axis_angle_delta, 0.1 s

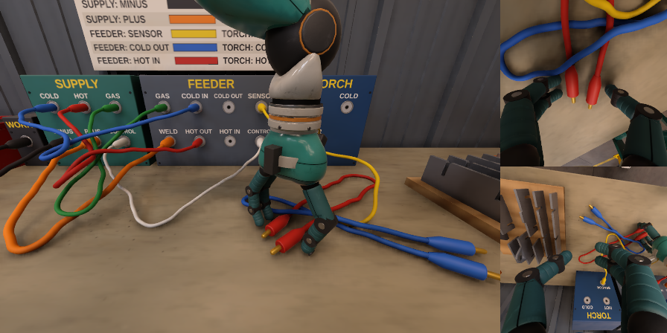R 377 -301 238, 20 3 -98, -16 99 0, 34, tips 0 -26 145, 12 25 147, -12 25 146. L 422 -50 19, 0 0 -100, -74 -67 0, 64, tips 0 41 145, 12 -41 147, -12 -40 147. Base. Head 0 23. Camera 200 0 211, 92 0 -39, 0 -100 0

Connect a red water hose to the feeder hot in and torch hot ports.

right position: 0.0 0.0 0.0; gripper: 3.4; thumb: 0.0 0.0 0.0; index: 0.0 0.0 0.0; middle: 0.0 -0.1 0.0
left position: 0.0 0.0 0.0; rotation: -0.45 -0.19 -0.87 0.1; gripper: 5.5; thumb: 0.0 -0.5 0.0; index: 0.0 0.5 0.0; middle: 0.0 0.5 0.0
base: 0.0 0.0 0.0
